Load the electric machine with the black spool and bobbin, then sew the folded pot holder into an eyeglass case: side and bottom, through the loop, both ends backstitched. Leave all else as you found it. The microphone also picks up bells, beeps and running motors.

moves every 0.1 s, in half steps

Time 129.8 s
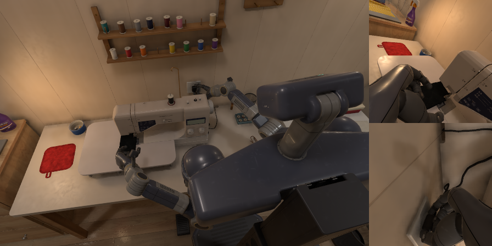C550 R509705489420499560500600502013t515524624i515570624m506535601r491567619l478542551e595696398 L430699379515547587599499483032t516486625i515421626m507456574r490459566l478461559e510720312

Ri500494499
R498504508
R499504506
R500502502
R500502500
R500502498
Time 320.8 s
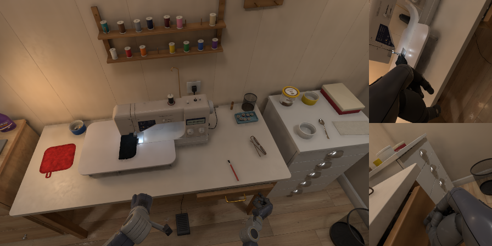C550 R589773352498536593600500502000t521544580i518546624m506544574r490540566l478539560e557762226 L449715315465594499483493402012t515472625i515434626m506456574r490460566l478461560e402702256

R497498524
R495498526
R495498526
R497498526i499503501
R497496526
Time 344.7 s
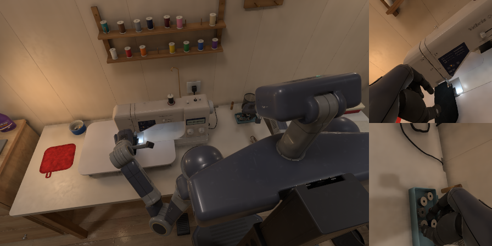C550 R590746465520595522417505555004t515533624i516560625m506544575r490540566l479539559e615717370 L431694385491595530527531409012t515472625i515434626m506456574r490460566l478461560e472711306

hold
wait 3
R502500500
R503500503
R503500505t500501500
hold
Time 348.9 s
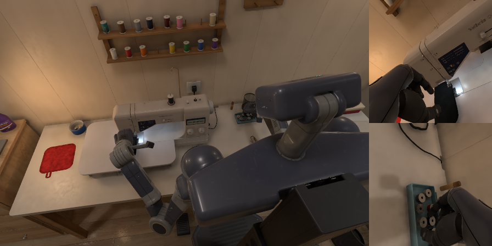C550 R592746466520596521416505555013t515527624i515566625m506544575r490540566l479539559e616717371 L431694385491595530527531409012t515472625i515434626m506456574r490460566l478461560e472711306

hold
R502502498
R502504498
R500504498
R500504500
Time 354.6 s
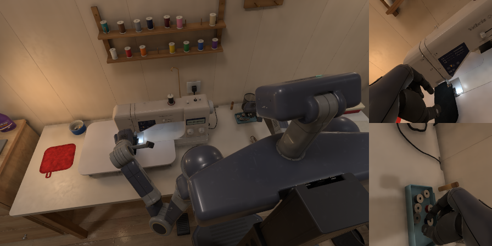C550 R592744466520596522417505555003t515534624i516559626m507544574r490540565l479539559e616716371 L431694385491595530527531409012t515472625i515434626m506456574r490460566l478461560e472711306

R490500492
R486498489
R486498489
R490498492
R495500495
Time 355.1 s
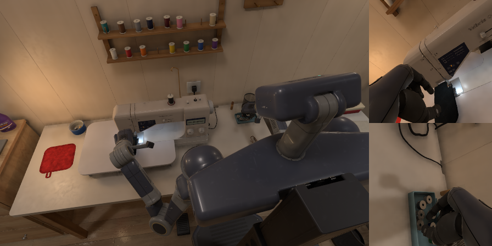C550 R589744464520596522417505555003t515534624i516560626m507544574r490540566l478539559e615717370 L431694385491595530527531409012t515472625i515434626m506456574r490460566l478461560e472711306

hold
hold
hold
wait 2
R502500498505500507500
R504500499510500512500
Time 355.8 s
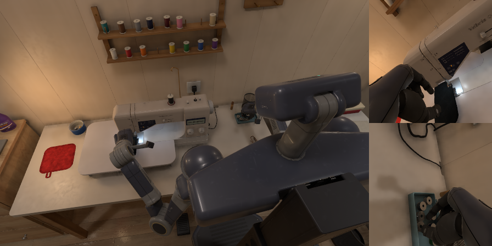C550 R588744464516596524416501555003t515534624i516560626m507544574r490540566l478539559e615717369 L431694385491595530527531409012t515472625i515434626m506456574r490460566l478461560e472711306

R504500499506500510500
hold
hold
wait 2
R502502498
hold
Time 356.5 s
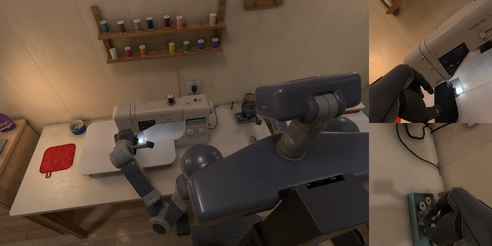C550 R588744464514596525416498555003t515534624i516560626m507544574r490540566l478539559e615718367 L431694385491595530527531409012t515472625i515434626m506456574r490460566l478461560e472711306

R500502498
R500502498
R502500498
R502498498
hold
hold
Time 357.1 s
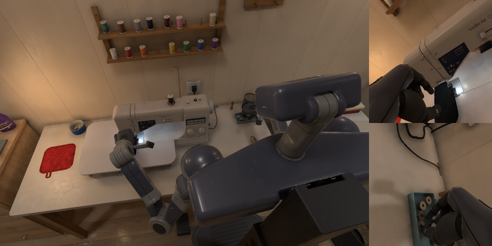C550 R589745464514596525416498555003t515534624i516560626m507544574r490540566l478539559e615718367 L431694385491595530527531409012t515472625i515434626m506456574r490460566l478461560e472711306

hold
hold
R500502498
hold
R500504498
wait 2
R502504500498500498500
R503504503497500495500
R503504503497500495500
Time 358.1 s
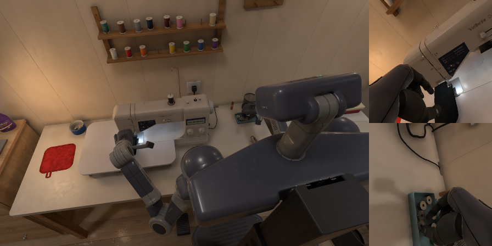C550 R589745464516596524416500555003t515534624i516560626m507544574r490540566l478539559e615718368 L431694385491595530527531409012t515472625i515434626m506456574r490460566l478461560e472711306

R505504503497500495500
R507504504t501499500
R507504504
R507502504
R507500504
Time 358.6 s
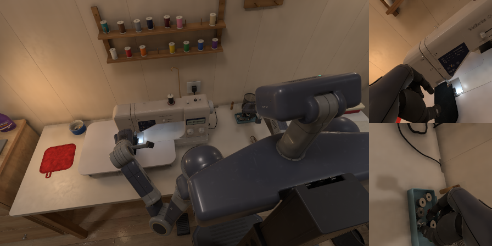C550 R590745465518596523417502555005t514532624i516560626m507544574r490540566l478539559e615717370 L431694385491595530527531409012t515472625i515434626m506456574r490460566l478461560e472711306

R507500504
R507498506t500501500
R507498506
R507498504
R507498504
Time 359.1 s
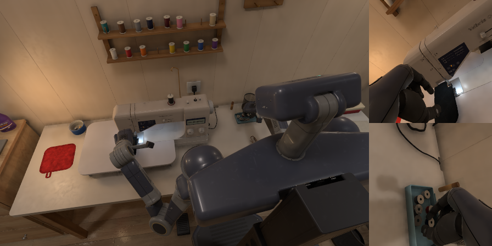C550 R592745467518596523417502555004t515533624i516560626m507544574r490540566l478539559e616717371 L431694385491595530527531409012t515472625i515434626m506456574r490460566l478461560e472711306

R505498503
hold
R502500500
hold
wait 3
R501494496500496500500t499496500i499504500
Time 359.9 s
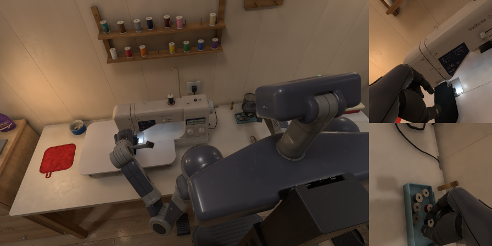C550 R592745468518596523417502555004t515533624i516560626m507544574r490540566l478539559e616716371 L431694385491595530527531409012t515472625i515434626m506456574r490460566l478461560e472711306

R501488496500492500500t499488500i499515499
R500490498502490502500t500487500i500514500
R500496498502486502500
R497500495502482502500i500503500
R495498493502480502500t500498500
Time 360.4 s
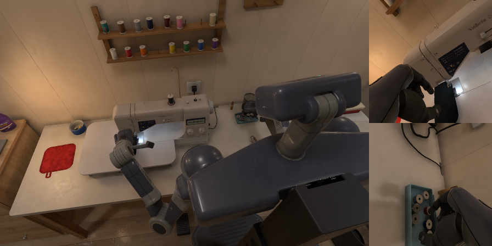C550 R592744467514596525411501546024t515521624i515574626m507544574r490540566l478539559e617716373 L431694385491595530527531409012t515472625i515434626m506456574r490460566l478461560e472711306

R491498492502480502500
R488498489501478504500
R486498489501478504500
R486498489500480502500
R484500488500482502500
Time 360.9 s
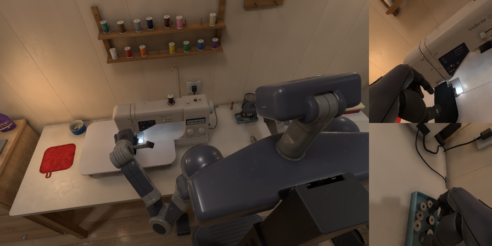C550 R588744465506596529404498528025t515519624i515574625m507544574r490540566l478539559e617715374 L431694385491595530527531409012t515472625i515434626m506456574r490460566l478461560e472711306

R484500488502484502500
R484498488502486502500
R488498491502488502500
R493498494
R499498496500498500500
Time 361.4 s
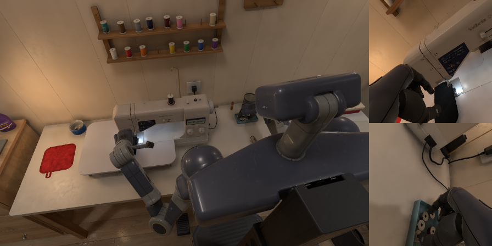C550 R584744463501595530401496515025t515519624i515574625m507544574r490540566l478539559e617715374 L431694385491595530527531409012t515472625i515434626m506456574r490460566l478461560e472711306

hold
hold
R502500500
R502502500
hold
R500502498
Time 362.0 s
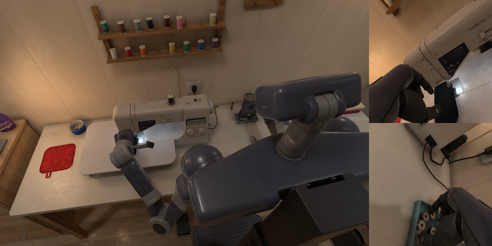C550 R584744463501595530401496514025t515519624i515574625m507544574r490540566l478539559e617715374 L431694385491595530527531409012t515472625i515434626m506456574r490460566l478461560e472711306

R500504498
R502504498
R502502498
R502504498
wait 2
R500502500
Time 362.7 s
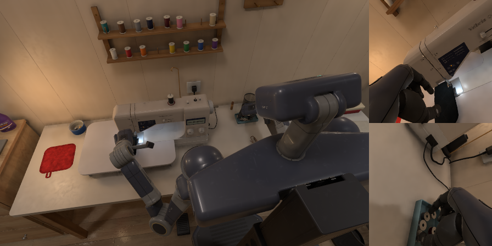C550 R584745463501595530401497514025t515520624i515574625m507544574r490540566l478539559e617715374 L431694385491595530527531409012t515472625i515434626m506456574r490460566l478461560e472711306

R498502500
hold
R498502498
R498502498t501500500
R498502500
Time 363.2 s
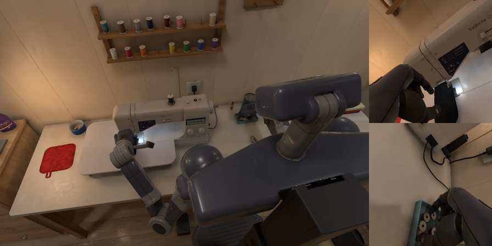C550 R583745463501595530401497514026t514518624i515574625m507544574r490540566l478539559e617715374 L431694385491595530527531409012t515472625i515434626m506456574r490460566l478461560e472711306

hold
hold
R500502498t502502500
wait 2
R498502498
R496502499t502503500
Rt501501500
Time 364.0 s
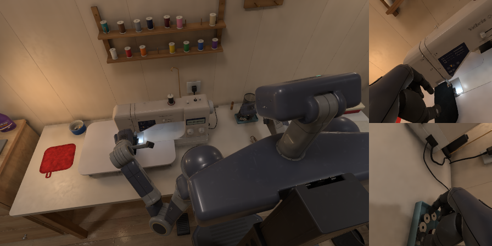C550 R583745463501595530401497514025t516520624i515574625m507544574r490540566l478539559e617715374 L431694385491595530527531409012t515472625i515434626m506456574r490460566l478461560e472711306

R498498500t500501500
R498498500
R498500500t499500500
R498500500
R498500500
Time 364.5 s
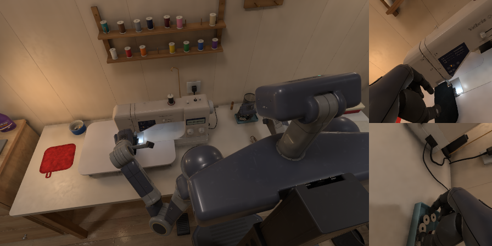C550 R582745463501595530401496514025t515520624i515574625m507544574r490540566l478539559e617715374 L431694385491595530527531409012t515472625i515434626m506456574r490460566l478461560e472711306

Rt500499500
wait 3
R504500499
R506500501
R506500501t501500500
R506500501
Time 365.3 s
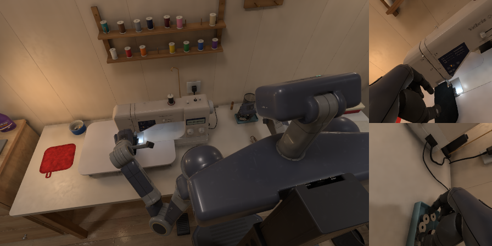C550 R582745463501595530401496514025t515519624i515574625m507544574r490540566l478539559e617715375 L431694385491595530527531409012t515472625i515434626m506456574r490460566l478461560e472711306

R508500500
R510500502
R510500502
R508498502t500498501
R508498502
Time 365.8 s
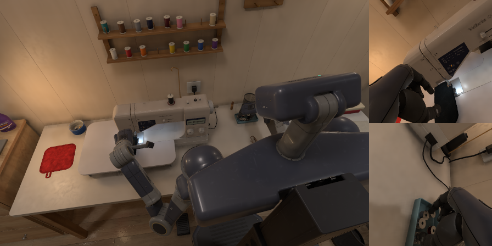C550 R584745464501595530401496514025t515519624i515574625m507544574r490540566l478539559e617715375 L431694385491595530527531409012t515472625i515434626m506456574r490460566l478461560e472711306

R508500502
R508500502
R508500502
R508500502t500500499
R508500502
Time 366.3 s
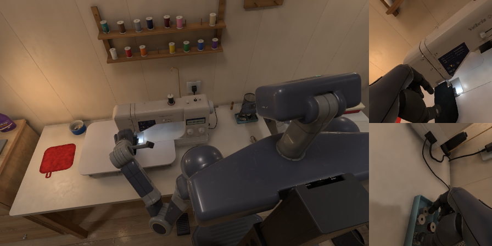C550 R586745465501595530401497514025t515519625i515574625m507544574r490540566l478539559e618714376 L431694385491595530527531409012t515472625i515434626m506456574r490460566l478461560e472711306

R508500502
R508500502
R508498500
hold
hold
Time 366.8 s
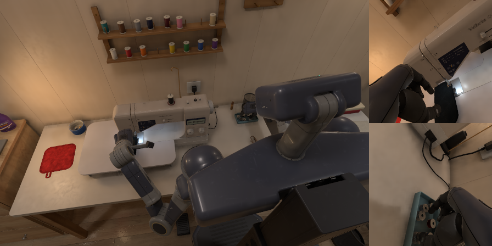C550 R587745465501595530401496514025t515519624i515574625m507544574r490540566l478539559e618714376 L431694385491595530527531409012t515472625i515434626m506456574r490460566l478461560e472711306

hold
R500494500
R502490498
R502492498
hold
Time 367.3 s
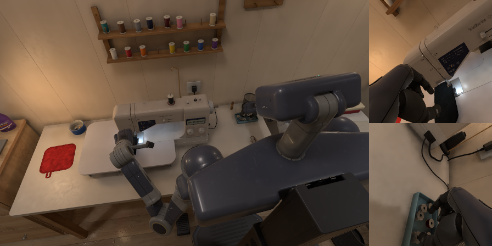C550 R588744465501595530401496514025t515519624i515574625m507544574r490540566l478539559e618714377 L431694385491595530527531409012t515472625i515434626m506456574r490460566l478461560e472711306

hold
R504498499t500503500i500496500
R507498497498500498500t500504500
R509500498i500496500
R511500496499500496500t500503500i500496500
R515500495499500496500t500503500
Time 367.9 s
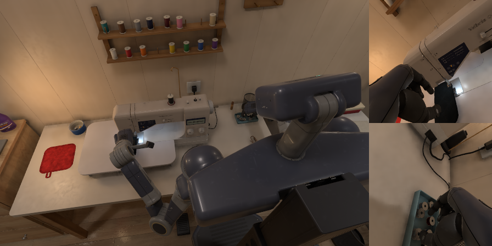C550 R589744465503596529401499514019t515523624i515570625m507544574r490540566l478539559e619714377 L431694385491595530527531409012t515472625i515434626m506456574r490460566l478461560e472711306

R515500497499500496500t500501500
R515500497499500496500t500505499i500494499m500500498r500500498l501500499
R515500497499500496500t500500501i500499500m500500501r499500500l501500500
R515500497499500496500t500504500i500495499m500500499r500500499l500500499
R513500497t500499501i500503501m500500501r500500501l500500501
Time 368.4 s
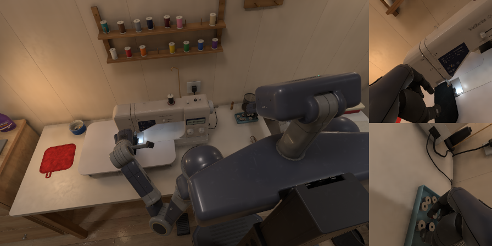C550 R593744465507596528401503514014t515526624i515565625m507544573r490540565l479539559e620713377 L431694385491595530527531409012t515472625i515434626m506456574r490460566l478461560e472711306

R511498496500500498500
R509498498501500496500
hold
R502498498
hold
hold
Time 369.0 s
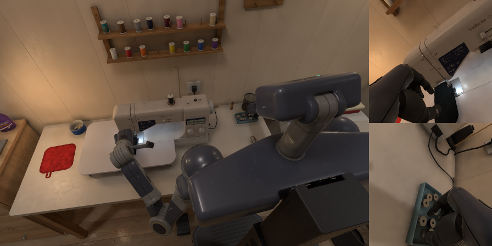C550 R595744465509596528401505514015t515526625i515568626m507544574r490540566l479539560e620713377 L431694385491595530527531409012t515472625i515434626m506456574r490460566l478461560e472711306

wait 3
R500502500
R498504500
hold
R498502498
R500504498
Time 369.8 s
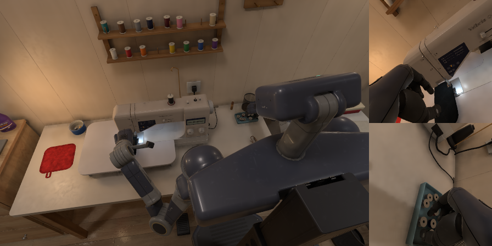C550 R595745465509596528401505514015t515526625i515568626m507544574r490540566l479539560e620713377 L431694385491595530527531409012t515472625i515434626m506456574r490460566l478461560e472711306

hold
R500502500
R500502500
R500502500
R500504498
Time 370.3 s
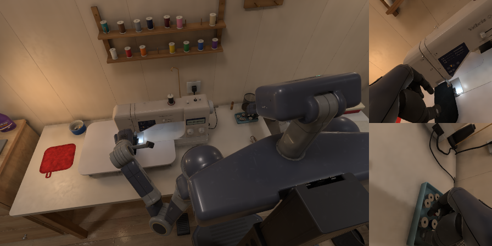C550 R595746465509596528401505514015t515526625i515568626m507544574r490540566l479539560e620714377 L431694385491595530527531409012t515472625i515434626m506456574r490460566l478461560e472711306

hold
R502502498
R502502498
R502502498
hold
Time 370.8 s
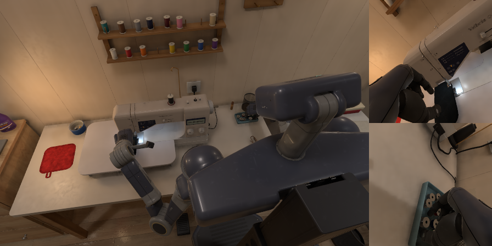C550 R595747465509596528401505514015t515526625i515568626m507544574r490540566l479539560e620714377 L431694385491595530527531409012t515472625i515434626m506456574r490460566l478461560e472711306

R500500500
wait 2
R502500498
R503500497
hold
R500500498
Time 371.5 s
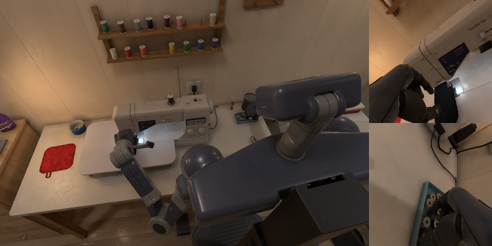C550 R595747465509596528401505514015t515526625i515568626m507544574r490540566l479539560e620714377 L431694385491595530527531409012t515472625i515434626m506456574r490460566l478461560e472711306

hold
R500500498
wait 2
Rt500506500i500494500
hold
Rt500506500i500493500
Rt500506500i501493500
Rt500504498i501495498
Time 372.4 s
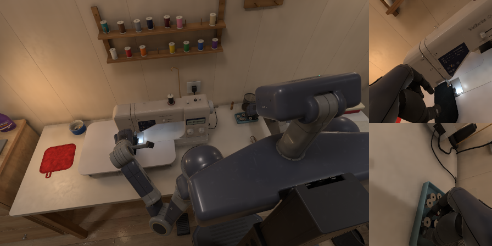C550 R595747465509596528401505514008t515531625i515563627m507544574r490540566l479539560e620714377 L431694385491595530527531409012t515472625i515434626m506456574r490460566l478461560e472711306

Rt500506497i501493497m500500497r500500497l500500498
hold
Rm500500497r500500497l501500497
Rt501506499m500500497r500500497
Rm500500497r500500497l501500498
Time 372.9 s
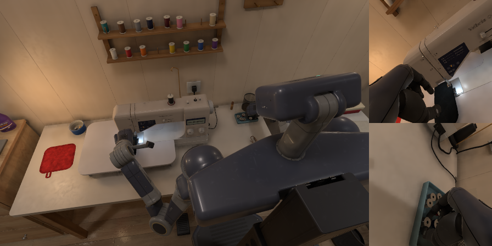C550 R595747465509596528401505514007t515531624i515562625m507544571r490540563l479539557e620714377 L431694385491595530527531409012t515472625i515434626m506456574r490460566l478461560e472711306

hold
Rm500500498r500501498l500501498
hold
hold
R502496498
R502492498
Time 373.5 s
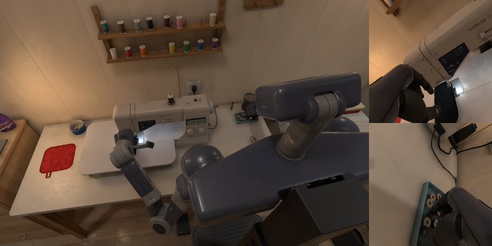C550 R595747465509596528401505514007t515531624i515561625m507544567r490541560l479540554e620714377 L431694385491595530527531409012t515472625i515434626m506456574r490460566l478461560e472711306

R500486498
R500480498
R500472498
R502464498
R502458498
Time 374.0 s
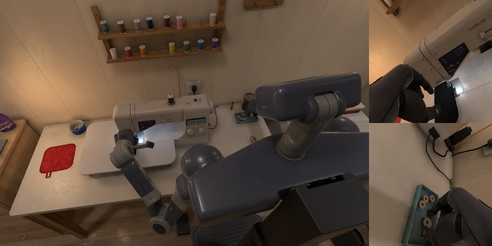C550 R595740465509596528401505514007t515531624i515561625m507544567r490541560l479540554e620713378 L431694385491595530527531409012t515472625i515434626m506456574r490460566l478461560e472711306

R500456498500502500500
R497458495498504500500
R495458495498506502500
R494456490500506500500
R490454488500506500500
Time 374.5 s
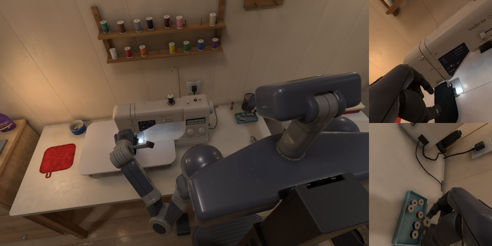C550 R593728463510596527402505519007t515531624i515561625m507544567r490541560l479540554e620712381 L431694385491595530527531409012t515472625i515434626m506456574r490460566l478461560e472711306

R485452484500506500500
R482450480500506500500
R478448477500506500500
R476444476500508500500
R476444476500508500500
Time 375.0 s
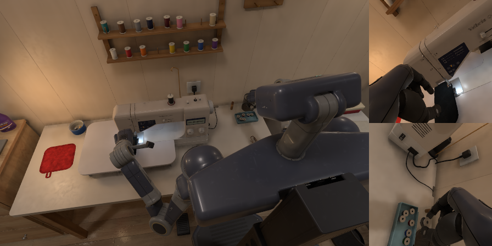C550 R588713458512596527403505525007t515531624i515561625m507544567r490541560l479540554e619710383 L431694385491595530527531409012t515472625i515434626m506456574r490460566l478461560e472711306

R475444474500508500500
R473444476500508500500
R470440477500510500500
R470434477500512502500
R468430477500512502500
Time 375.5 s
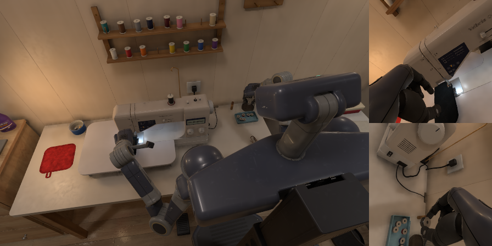C550 R580698452514596526406505533007t515531624i515561625m507544567r490541560l479540554e616707389 L431694385491595530527531409012t515472625i515434626m506456574r490460566l478461560e472711306

R464428478498512500500
R461424479498512500500
R457424480500512500500
R455424482500512500500e489442553
R451428481500512500500e505434554
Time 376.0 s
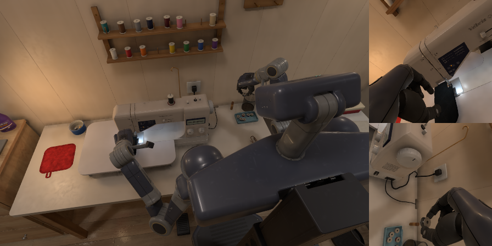C550 R567676446517596523411505545007t515531624i515561625m507544567r490541560l479540554e610694403 L431694385491595530527531409012t515472625i515434626m506456574r490460566l478461560e472711306

R451434481500512500500e512428550
R451444481500512500500e505430542
R450452483500514502500e494436536
R448464485500512502500e482448527
R446474484500512500500e474456517
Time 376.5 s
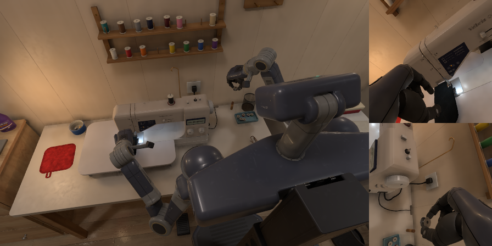C550 R553663441520596521417506556007t515531624i515561625m507544567r490541560l479540554e609675414 L431694385491595530527531409012t515472625i515434626m506456574r490460566l478461560e472711305

R446484486500514500500e479458514
R443492488502514502500e486456515
R441496489502516502500e484452515
R441494491500516502500e479446512
R439494491500514500500e476444509
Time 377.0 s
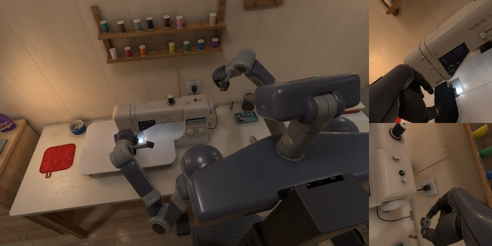C550 R536661438523596518426505567007t515531624i515561625m507544567r490541560l479540554e603662418 L431694385491595530527531409012t515472625i515434626m506456574r490460566l478461560e472711305

R439498491500514500500e472442506
R441498491500514502500e467450501
R444498494502514502500e456468495
R448498495502512502500e451478491
R452498494500510500500
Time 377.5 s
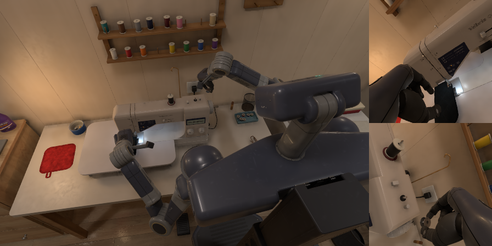C550 R520661437525596515436505576007t515531624i515561625m507544567r490541560l479540554e592650417 L431694385491595530527531409012t515472625i515434626m506456574r490460566l478461560e472711306

R456496495500510500500
R460498495502510502500
R464504494502506502500
R469514493
R471522494
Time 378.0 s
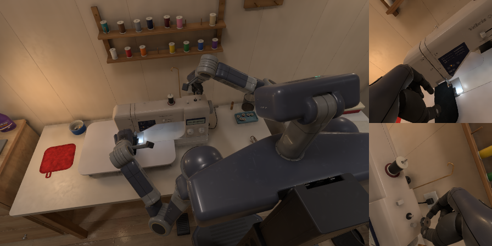C550 R509663435526596513440505580007t515531624i515561625m507544567r490541560l479540554e581648414 L431694385491595530527531409012t515472625i515434626m506456574r490460566l478461560e472711305

R475524494
R484514497500500500500
hold
hold
hold
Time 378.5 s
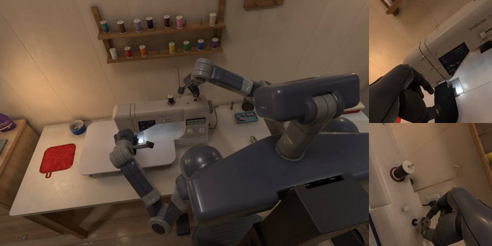C550 R506665435526596513440505580007t515531624i515561625m507544567r490541560l479540554e578649412 L431694385491595530527531409012t515472625i515434626m506456574r490460566l478461560e472711305

hold
hold
hold
R505498497
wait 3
R502504498
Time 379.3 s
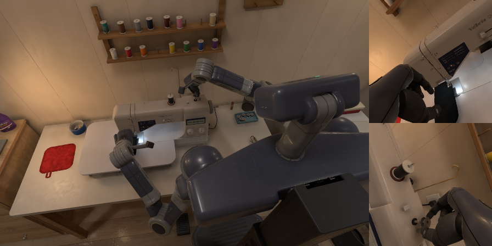C550 R506665435526596513440505580007t515531624i515561625m507544567r490541560l479540554e579649412 L431694385491595530527531409012t515472625i515434626m506456574r490460566l478461560e472711305

R502506498
R504506499
R504508501
R502508500
R502506500
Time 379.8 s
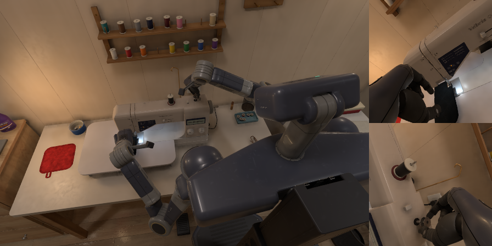C550 R506667435526596513440505580007t515531624i515561625m507544567r490541560l479540554e579651412 L431694385491595530527531409012t515472625i515434626m506456574r490460566l478461560e472711305

R502508498
R504508499
hold
R502500498
hold
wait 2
